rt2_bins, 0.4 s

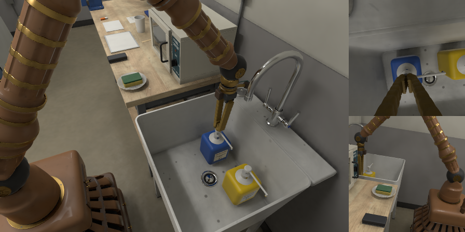R 846 -10 800, -1 0 -100, 0 -100 0, 0. Camera 411 -513 1531, 26 64 -72, 92 -39 -1

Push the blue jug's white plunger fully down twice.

0 128 129 113 128 128 128 255
